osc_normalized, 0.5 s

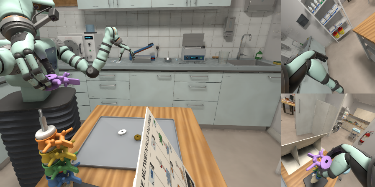R 280 -612 1202, 40 0 -92, -2 -100 0, 37, tips 13 14 104, 18 63 105, 4 63 105. L 535 167 1108, 0 0 -100, -100 0 0, 81, tips 13 10 103, 18 -89 104, 3 -90 105. Base. Camera 417 -988 1305, 17 91 -37, 98 -19 -1

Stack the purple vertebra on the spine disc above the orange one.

[-0.041, -0.243, 0.059, 0.006, -0.008, -0.533, 0.45, 0.000, 0.000, 0.000, -0.002, -0.006, -0.002, 0.000, 0.000, 0.000, 0.000, 0.000, 0.000, 0.000, 0.000, 0.000, -1.00, 0.000, 0.000, 0.000, 0.000, 0.000, 0.000, 0.000, 0.000, 0.000, 0.000, 0.000, 0.000]
